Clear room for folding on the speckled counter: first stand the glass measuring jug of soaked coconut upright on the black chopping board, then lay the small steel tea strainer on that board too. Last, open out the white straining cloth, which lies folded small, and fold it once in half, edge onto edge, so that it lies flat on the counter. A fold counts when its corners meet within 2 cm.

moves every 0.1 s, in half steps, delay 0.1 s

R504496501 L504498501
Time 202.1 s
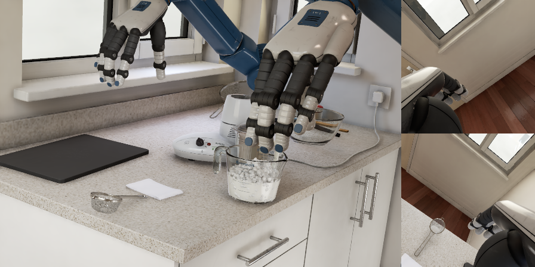C515 R468567631500600500443500418136t521485675i530648677m506649678r482650673l460647646e554567715 L537558482500600500557500582136t521515675i530352677m506351678r482350673l460353646e654550513

Rt500498500i500503499m500501500
Rt500488495i500515492m500508495r500504498l500501499
Rt499477488i500527483m500520487r500509494l499508495
Rt501470480i500530475m500532477r500522485l497520485
Rt499477481i500520480m500527477r500529477l496529474
Rt500487486i500510488m500513485r500520482l498520480
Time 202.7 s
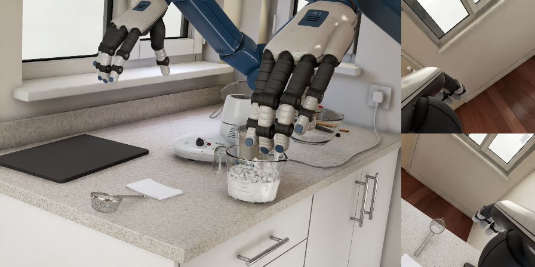C515 R468567631500600500443500418136t521460663i530674661m506671664r482661665l459656640e554567715 L537558482500600500557500582136t521515675i530352677m506351678r482350673l460353646e655550513

Ri500504494m500504493r500508491
Rr500506493l499505493
Ri500498501m500501500r500502498l499502497
R516506500500496500500t500504502i500494506m500496504r500496505l502494506
R537518499500490500500t500508505i500491509m500492508r500491510l502493507
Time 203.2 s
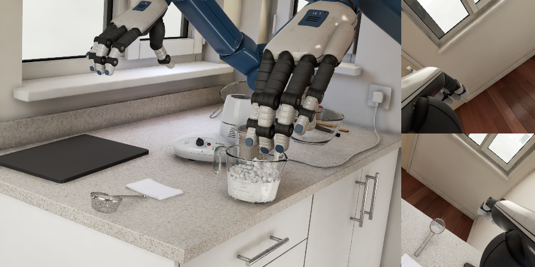C515 R468567631500600500443500418136t522448649i530684648m505685648r482684645l458674623e554567714 L537558482500600500557500582136t521515675i530352677m506351678r482350673l460353646e655550513

R561532497500482500500t500509509i500490510m500490510r500489511l501494506 L504496501
R583544495500476500500t500510510i500489510m500490510r500489510l500499501
R597552494500474500500t500511509i500495505m500490510r500495505
R601556493500472500500t500504503i500495504m500495504r500496503
R599556493500470498500m500496503
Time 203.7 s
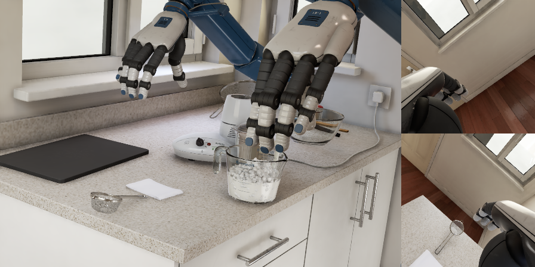C515 R485577630499600500458500409136t521462662i530669663m506671663r482669660l460663634e567573718 L537558482500600500557500582136t521515675i530352677m506351678r482350673l460353646e655550513

R599554493500470498500t500499500
R599550493500472498500t500501500i500499501e564516515
R606546494499474496500t500501500e566514514
R611536499499478496500t500502500e569508520
R614526504501480498500t500501501i500499501e574502523
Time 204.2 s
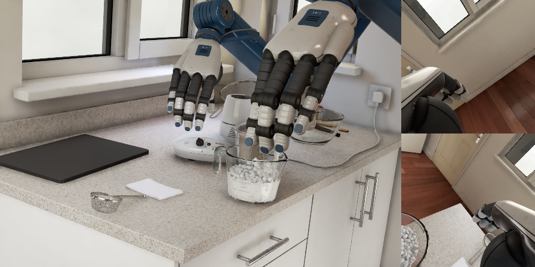C515 R512592628499600500483500401136t522465663i530667665m506667666r482668661l460663634e587577724 L537558482500600500557500582136t521515675i530352677m506351678r482350673l460353646e654550513

R614516508501484498500t501501500i501500500
R608510510500488498500t500501500i500501500
R591506510500490498500i500501500
R568502508
R540500504501496496500
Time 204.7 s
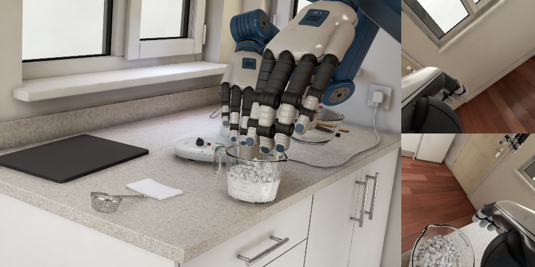C515 R540596629498600500497500400136t521467664i530667665m506667666r482668661l460663634e609576731 L537558482500600500557500582136t521515675i530352677m506351678r482350673l460353646e654549513

hold
hold
hold
hold
R504498501
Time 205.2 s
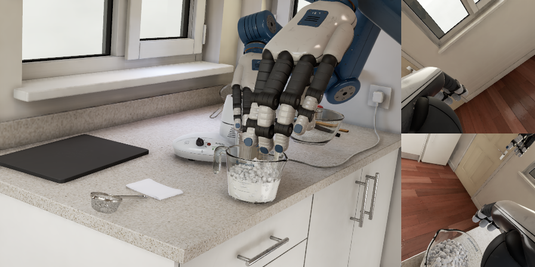C515 R544597630500600500499500400136t521467664i530667665m506667666r482668661l460663634e612575733 L537558482500600500557500582136t521515675i530352677m506351678r482350673l460353646e654549513

R506498500
R506498500
R506496500
hold
hold
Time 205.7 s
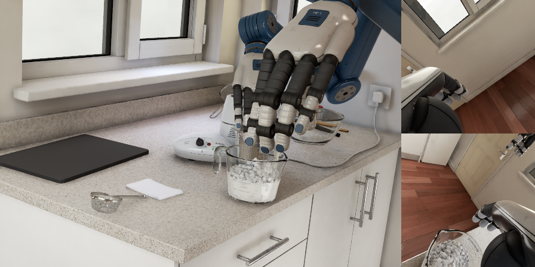C515 R545596630500600500499500400136t521467664i530667665m506667666r482668661l460663634e612575733 L537558482500600500557500582136t521515675i530352677m506351678r482350673l460353646e654549513

hold
R502518500e506510490
R499540496
R498554492
R498556490
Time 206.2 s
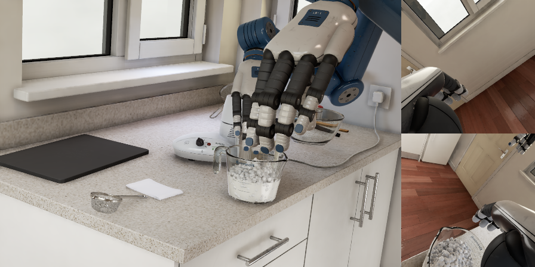C515 R545602629501600501499501400136t521467664i530667665m506667666r482668661l460663634e614576731 L537558482500600500557500582136t521515675i530352677m506351678r482350673l460353646e654550513

R500550492
R502540493
R503522497499500502500
hold
hold
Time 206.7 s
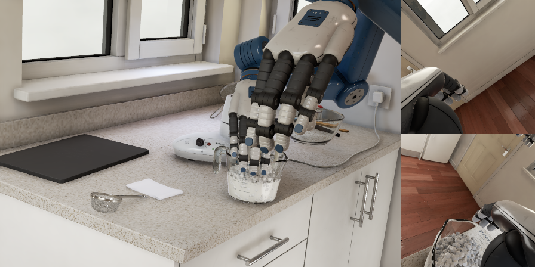C515 R544613627500600500499500400136t521467664i530667665m506667666r482668661l460663634e617577730 L537558482500600500557500582136t521515675i530352677m506351678r482350673l460353646e654549513

hold
hold
R500498502e496506491
hold
hold
R502496500
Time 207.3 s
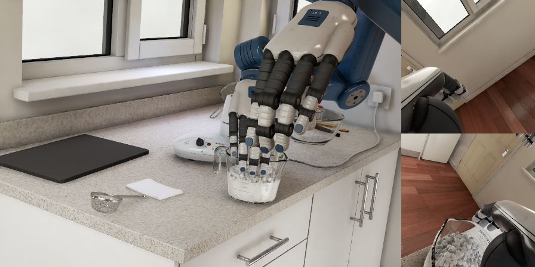C515 R544613628500600500499500400136t521467664i530667665m506667666r482668661l460663634e618578729 L537558482500600500557500582136t521515675i530352677m506351678r482350673l460353646e654549513

hold
hold
Rt501503503i500494504m500497503r500497503l500495504
Rt501507505i500491506m500493505r500493505l500492506
Rt500510507i500489507m500491507r500490507l499491507
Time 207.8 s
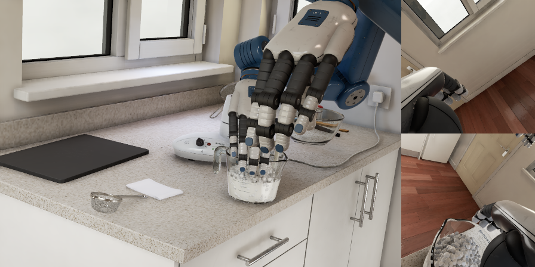C515 R543613627500600500499500400136t521468665i530664668m506665668r482666663l461658638e618578729 L537558482500600500557500582136t521515675i530352677m506351678r482350673l460353646e654549513

Rt500509506i500489507m500490507r500490507l499493505
Rt500507504i500489506m500490506r500490506l499494504
Ri500498500m500489504r500489504l500492504
Rt501501500m500489502r500489502l500492504
Rm500489501r500489501l500495503
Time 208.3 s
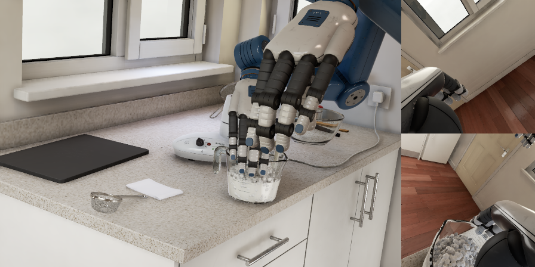C515 R543612627500600500499500400136t521476671i530658673m506648677r482648672l460643648e618578729 L537558482500600500557500582136t521515675i530352677m506351678r482350673l460353646e654549513

Rm500490500r500490500l500499501
Rt500503501i500493502m500501500r500498500
Rt500518505i499484506m500498501
R503502505t500534507i499477508m500493501
Rt501545506i499470508m500487500
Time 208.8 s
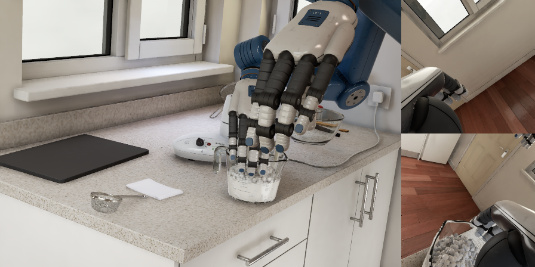C515 R543612627500600499499499400136t521478672i530655674m506643678r482640673l460641649e618578729 L537558482500600500557500582136t521515675i530352677m506351678r482350673l460353646e654549513

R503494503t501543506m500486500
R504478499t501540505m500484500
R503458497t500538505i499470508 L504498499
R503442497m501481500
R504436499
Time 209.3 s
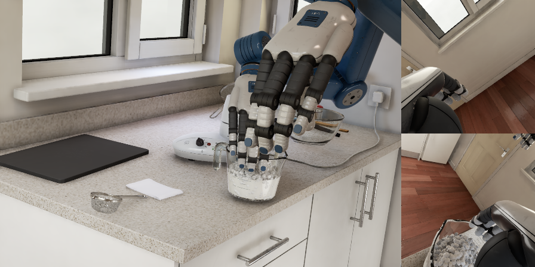C515 R543608627500600500499500400136t522484674i531653675m505647678r482641673l460641649e616578730 L537558482500600500557500582136t521515675i530352677m506351678r482350673l460353646e654550513

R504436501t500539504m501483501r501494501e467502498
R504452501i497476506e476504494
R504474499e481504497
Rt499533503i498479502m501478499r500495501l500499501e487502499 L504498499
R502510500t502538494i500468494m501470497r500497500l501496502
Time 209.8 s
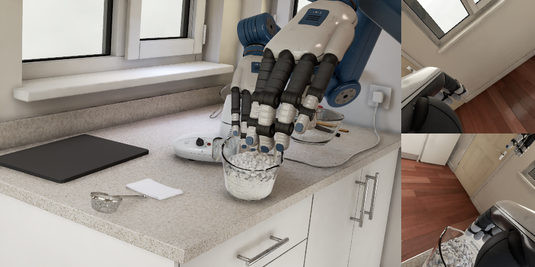C515 R544598628500600500499500400092t522515678i529627682m505630679r483636674l460641649e611577730 L537558482500600500557500582136t521515675i530352677m506351678r482350673l460353646e654549513

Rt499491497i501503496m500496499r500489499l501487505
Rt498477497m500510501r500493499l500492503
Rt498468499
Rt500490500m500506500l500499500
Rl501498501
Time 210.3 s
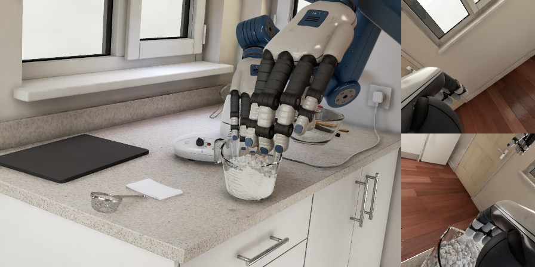C515 R543599627500600500499500400106t522499676i530626678m506627678r483628673l461630654e611577730 L537558482500600500557500582136t521515675i530352677m506351678r482350673l460353646e654549513

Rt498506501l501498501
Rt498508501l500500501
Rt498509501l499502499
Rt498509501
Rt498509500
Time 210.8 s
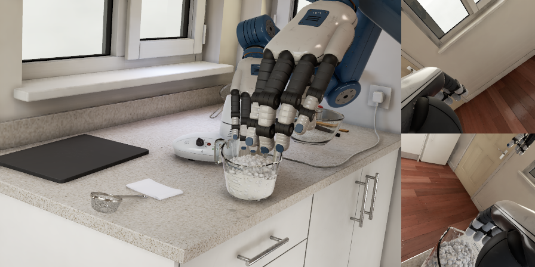C515 R544599628500600500498500400105t522501676i530627678m506627678r483628673l461627655e611577730 L537558482500600500557500582136t521515675i530352677m506351678r482350673l460353646e654549513

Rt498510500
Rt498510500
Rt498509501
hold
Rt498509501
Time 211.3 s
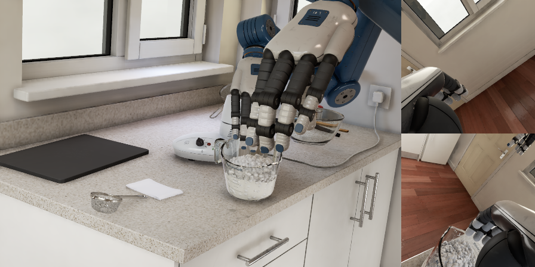C515 R544599628500600501498501400102t521504676i530627678m506627678r483628673l462625655e611577730 L537558482500600500557500582136t521515675i530352677m506351678r482350673l460353646e654549513

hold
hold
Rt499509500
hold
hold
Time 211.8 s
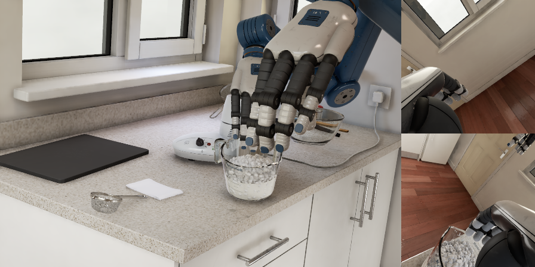C515 R544599628500600501498501400100t521505677i530627678m506627678r483628673l462625655e611577730 L537558482500600500557500582136t521515675i530352677m506351678r482350673l460353646e654549513

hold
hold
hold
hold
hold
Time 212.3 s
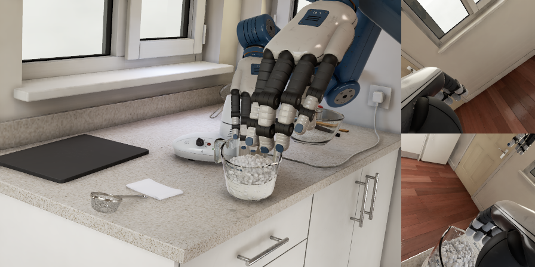C515 R544599628500600501498501400100t521506676i530627678m506627678r483628673l462625655e611577730 L537558482500600500557500582136t521515675i530352677m506351678r482350673l460353646e654549513

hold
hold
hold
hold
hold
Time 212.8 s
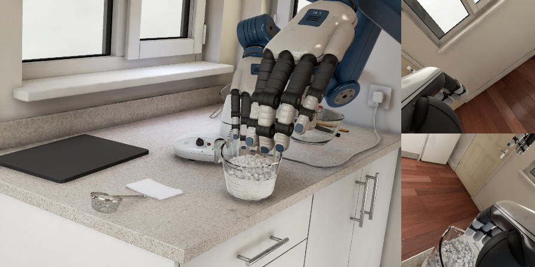C515 R544599628500600501498501400100t521506676i530627678m506627678r483628673l462625655e611577730 L537558482500600500557500582136t521515675i530352677m506351678r482350673l460353646e654549513

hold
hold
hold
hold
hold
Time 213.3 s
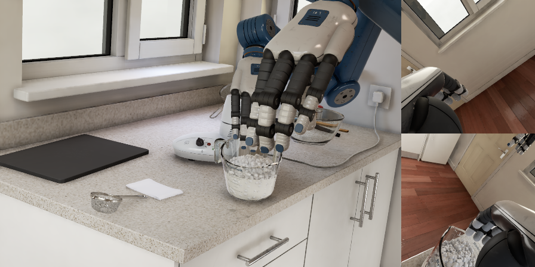C515 R544599628500600501498501400100t521506676i530627678m506627678r483628673l462625655e611577730 L537558482500600500557500582136t521515675i530352677m506351678r482350673l460353646e654549513

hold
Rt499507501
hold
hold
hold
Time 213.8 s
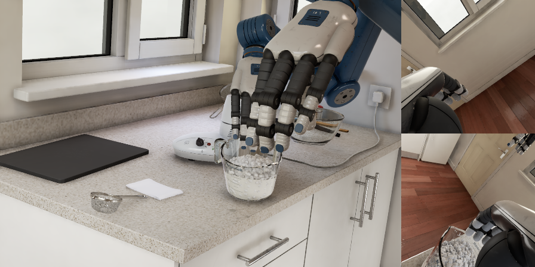C515 R544599628500600501498501400101t521505677i530627678m506627678r483628673l462625655e611577730 L537558482500600500557500582136t521515675i530352677m506351678r482350673l460353646e654549513

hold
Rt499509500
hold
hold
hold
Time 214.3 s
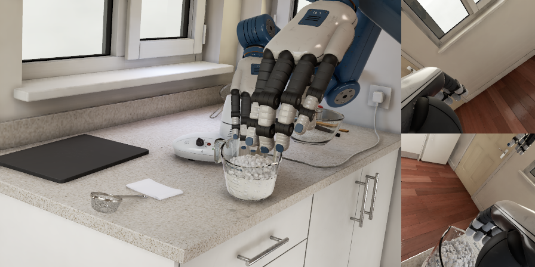C515 R544599628500600501498501400100t521506677i530627678m506627678r483628673l462625655e611577730 L537558482500600500557500582136t521515675i530352677m506351678r482350673l460353646e654549513

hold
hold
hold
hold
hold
